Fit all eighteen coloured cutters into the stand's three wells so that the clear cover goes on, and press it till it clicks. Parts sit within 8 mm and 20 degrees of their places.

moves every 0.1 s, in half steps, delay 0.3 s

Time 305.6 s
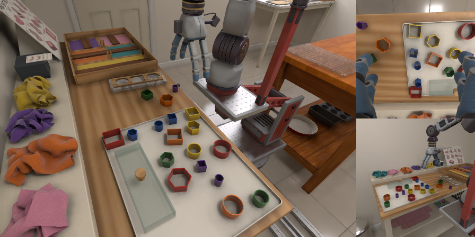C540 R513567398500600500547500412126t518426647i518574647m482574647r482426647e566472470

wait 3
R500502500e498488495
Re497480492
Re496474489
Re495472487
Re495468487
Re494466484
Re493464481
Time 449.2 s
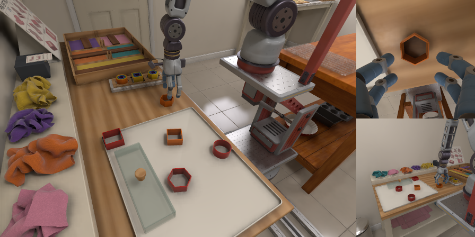C540 R499612427500600500475500597064t518460647i518540647m482540646r482461646e526459435

R500512500t500505500i500495500m500495501r500505501
Rt500508500i500492500m500491500r500508500
R500502500t500510500i500489500m500489500r500511500
Rt500511500i500488500m500489500r500512500
Rt500501499i500498499m500498499r500502499
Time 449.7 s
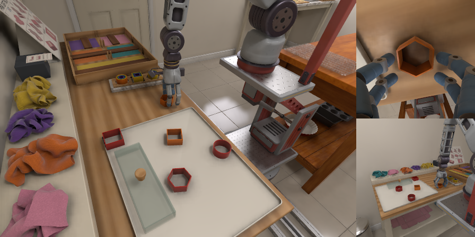C540 R499620427500600500475500597061t518462647i518539647m482538647r482462647e519465433

R500496500t500504498i500493498m500496498r500503498
R500484500t500508497i500487496m500492497r500507497
R499464502t500509498i500486497
R496438509t500511498i500485497m500492498r500508498
R489424524m500495499r500505499
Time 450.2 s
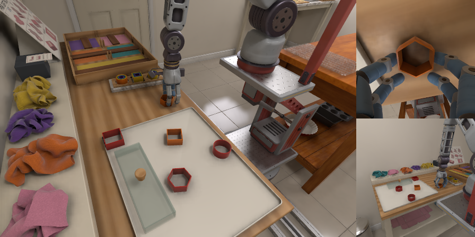C540 R499620427500600500475500597050t518467646i518533647m482527646r482473646e519465433

R476438555500496500500t500511498r500503500
R465464585500492500500
R454484609501492498500
R451494620501492498500
R448500626502490501500
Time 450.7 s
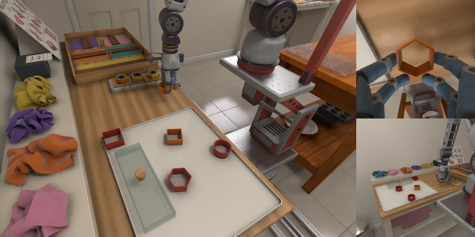C540 R496606432500600499474500597048t518468646i518532646m482517643r482482643e530455440

R451498620502490501500
R457500601502492501500
R466504579502494501500
R478512547502496501500
R491518520
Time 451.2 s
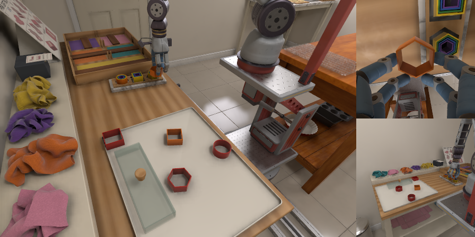C540 R485603460500600499467501594048t518468646i518532646m482516643r482483644e526456459

R498514504
hold
hold
hold
R503508499
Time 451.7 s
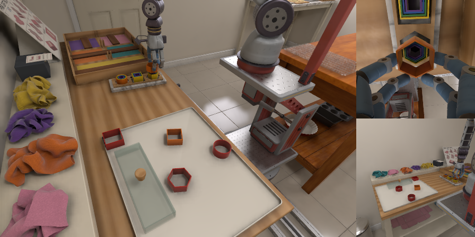C540 R479606475500600500463500593048t518468646i518532646m482516643r482483644e523460466

R503514499
R503516499
R502514501
hold
hold
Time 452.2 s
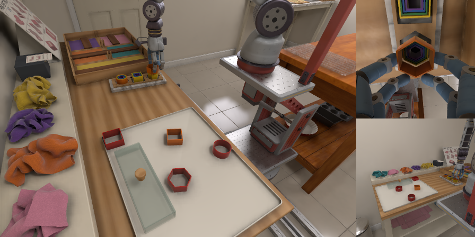C540 R479608475500600500463500593048t518468646i518532646m482516643r482483644e522461466

hold
hold
R498512499
R498522499
R498528499
R500526500t500508499i500488498
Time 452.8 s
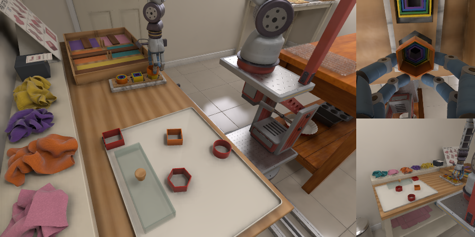C540 R479609475500600500464500593048t518468646i518532646m482516643r482483644e521462466

R500522500t500503500i500496500
R500514500t500499500i500501500
Rm500501500r500499500
R500504500t500499500i500501500m500502500r500498500
Rt500499500
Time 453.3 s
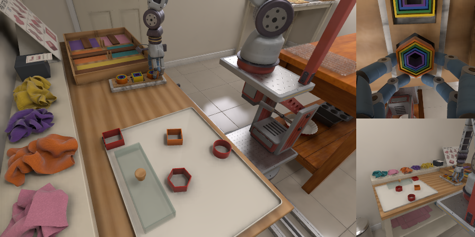C540 R479616474500600500464500593049t518468647i518533646m482516643r482483644e516466467

R500500500t500497500i500503500m500504500r500496500
R500498500t500494500i500507500m500511502r500490502
R500494500t500499500i500501500
R500480500t500497500i500503500m500513502r500487502
R501466498t500495500i500505500m500513501r500487501
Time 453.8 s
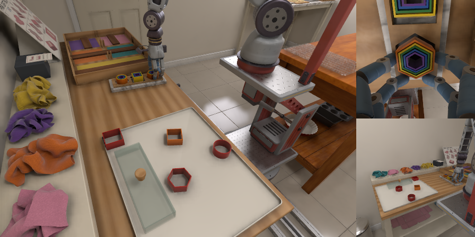C540 R479617475500600500464500593053t518466647i518535647m482518643r482481644e516467467

R503458488t500495500i500505500m500511501r500489501
R506462472500502500500t500498500i500502500
R514476441500506500500t500501500i500499500
R522492406500508500500i500498500
R527500380500510500500r500499500
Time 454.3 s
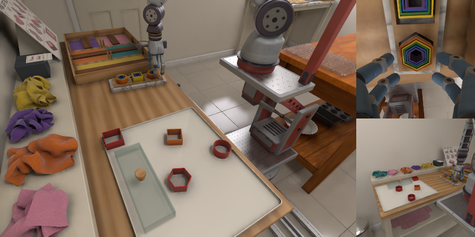C540 R479611474500600500464500593065t518460647i518541647m482535646r482465646e520463466

R529500372498510499500
R529500368498510499500
R531500367498510499500
R532500365500512500500
R531500367500512500500
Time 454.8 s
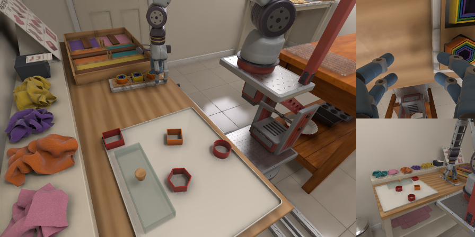C540 R485607449500600500470500596065t518460647i518541647m482539646r482461647e524458450

R531500367498510499500
R533498368498510499500
R534498366498512499500
R532500365498512499500
R529500370498510499500
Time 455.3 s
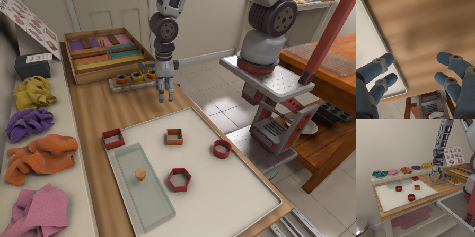C540 R493607414500600501480499598065t518460647i518540647m482539646r482460647e529458428

R527502380498508499500
R523506409498508499500
R513508440
R506504472
R502502490
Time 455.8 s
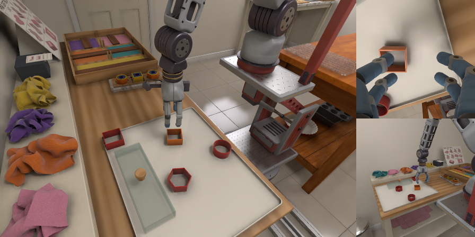C540 R502607379500600501489499599065t518460647i518540647m482539646r482460647e536461408

hold
hold
R500514500
R501530498
R502544496
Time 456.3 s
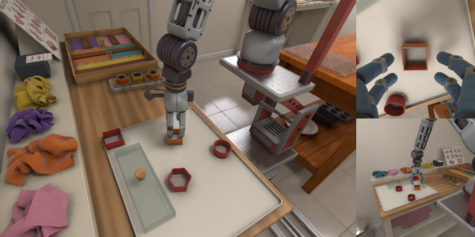C540 R503608371500600500492500600065t518460647i518540647m482539646r482460647e537463403

R501546498
R500536500
R500522500t500502500i500498500m500498500r500502500
R502512501t500505500i500495500m500495500r500505500
Rt500508500i500492500m500491500r500509500
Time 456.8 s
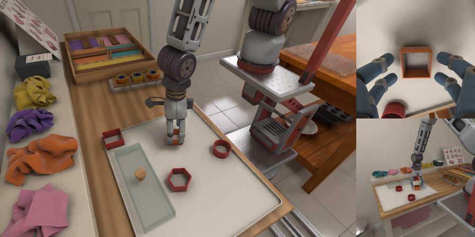C540 R504616370501600500491500600065t518460647i518540647m482539646r482460647e534469399

R500502500t500510500i500489500m500490500r500511500
Rt500503500i500496500m500496500r500504500
Rt500505499i500492499m500492499r500508499
R500498500t500508498i500487497m500486497r500513497
R500484500
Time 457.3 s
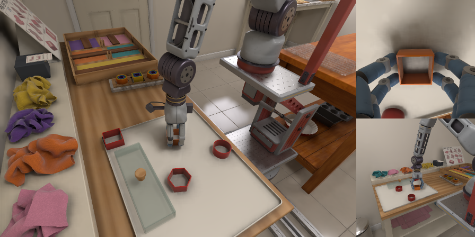C540 R504620371500600500491500600051t518467647i518534647m482533646r482467647e532471398

R499464502r500513497
R496440509
R490428522
R476440553500496500500
R462466582500492500500
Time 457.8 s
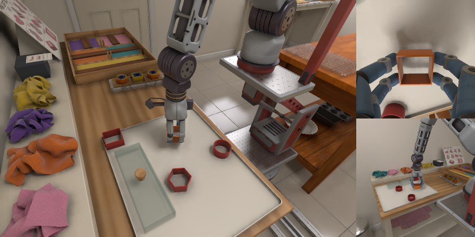C540 R504614371500600500491500600048t518468647i518532646m482532646r482468647e534468399

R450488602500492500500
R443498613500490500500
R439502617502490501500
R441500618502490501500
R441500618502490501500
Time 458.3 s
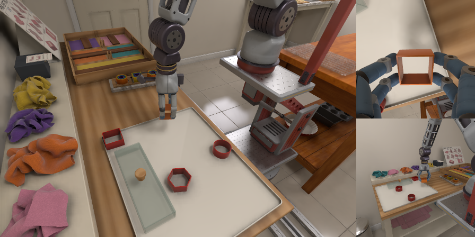C540 R495604390500600499486501599048t518468647i518532646m482532646r482468647e535459414

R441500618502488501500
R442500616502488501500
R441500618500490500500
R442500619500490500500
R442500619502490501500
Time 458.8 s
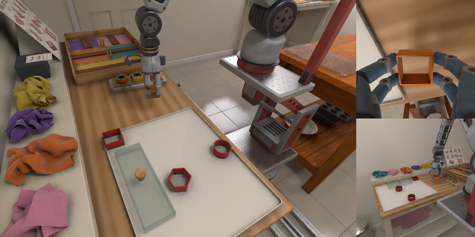C540 R479604421500600499476501597048t518468647i518532646m482532646r482468647e525459432

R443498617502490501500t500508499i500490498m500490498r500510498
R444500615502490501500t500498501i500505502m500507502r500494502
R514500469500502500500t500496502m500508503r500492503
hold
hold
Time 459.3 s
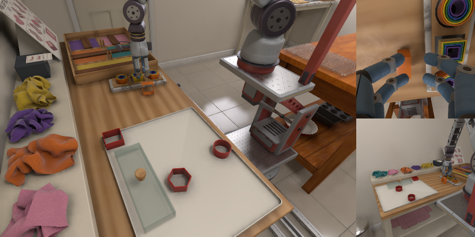C540 R463604452500600499467501595025t518478645i518519644m482518644r482482644e518463451

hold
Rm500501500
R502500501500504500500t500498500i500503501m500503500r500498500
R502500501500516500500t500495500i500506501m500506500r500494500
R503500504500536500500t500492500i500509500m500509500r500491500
